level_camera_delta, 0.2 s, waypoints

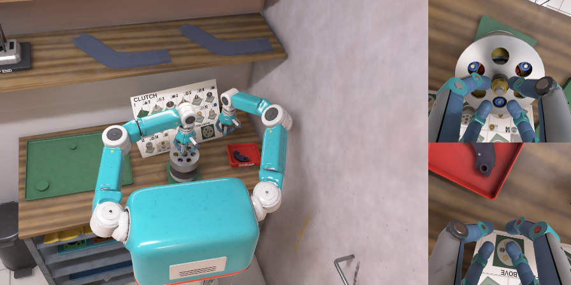R 175 1428 1313, -1 100 0, -99 -1 14, 24, tips 0 -19 123, 19 0 123, 0 19 123, -19 0 123. L -9 1358 1130, -1 100 0, -19 0 -98, 31, tips 0 22 123, 22 0 123, 0 -22 123, -22 0 123. Base. Camera 1555, 6 75 65, 100 -9 0

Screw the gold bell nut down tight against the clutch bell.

R500500500500500500501t500500500i499500500m500500500r500500500 L500478500500500500499t500500500i500500500m500500500r500500500 B500500500
